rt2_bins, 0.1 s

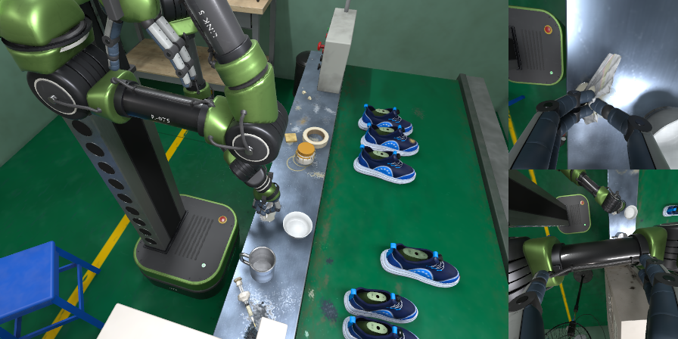R 262 -217 1399, 0 0 -100, 100 0 0, 126, tips 0 -75 146, 12 74 147, -12 74 147. L 441 -54 764, 1 0 -100, 100 0 1, 0, tips 0 5 142, 12 -6 144, -12 -6 144. Camera 573 -612 1680, -19 61 -77, 96 29 -1

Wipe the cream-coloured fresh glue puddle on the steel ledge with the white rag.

0 128 128 128 128 128 128 0 128 128 128 128 128 128 128 128 128 128 126 128 128 128 128 255 128 128 128 128 128 128 128 128 128
